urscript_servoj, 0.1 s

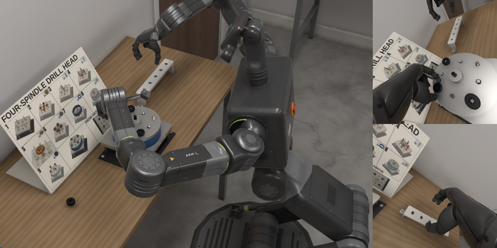R joints 126 52 -91 122 -102 94 -97, 472 -198 182, 0 1 -100, 97 -25 0, 59, tips 15 10 124, 24 84 125, 6 84 125, -10 40 66, -22 39 60. L joints 121 47 -100 108 104 -54 2, 495 100 129, 0 0 -100, -53 85 0, 10, tips 0 -29 124, 29 -64 126, 7 -44 75, -10 -41 67, -21 -40 60. Torso joints 179. Camera -45 1357 1391, 17 -71 -68, -97 -23 0
servoj([2.2028, 0.8989, -1.5872, 2.1269, -1.7851, 1.6349, -1.6937]) # right
rq_move(99) # right
set_thumb([0.015, 0.010, 0.124]) # right
set_index([0.024, 0.084, 0.125]) # right
set_middle([0.006, 0.084, 0.125]) # right
set_ring([-0.010, 0.040, 0.066]) # right
set_little([-0.022, 0.039, 0.060]) # right
servoj([2.1113, 0.8156, -1.7458, 1.8785, 1.8188, -0.9435, 0.0418]) # left
rq_move(228) # left
set_thumb([0.000, -0.029, 0.124]) # left
set_index([0.029, -0.064, 0.126]) # left
set_middle([0.007, -0.044, 0.075]) # left
set_ring([-0.010, -0.041, 0.067]) # left
set_little([-0.021, -0.040, 0.060]) # left
set_torso([0.179])

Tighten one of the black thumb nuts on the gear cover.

rq_move(98) # right
set_thumb([0.015, 0.009, 0.124]) # right
set_index([0.024, 0.083, 0.125]) # right
set_middle([0.006, 0.083, 0.125]) # right
rq_move(205) # left
set_thumb([0.017, -0.023, 0.124]) # left
set_index([0.014, -0.070, 0.126]) # left
set_middle([0.007, -0.044, 0.074]) # left
set_ring([-0.010, -0.041, 0.066]) # left
set_little([-0.021, -0.040, 0.059]) # left
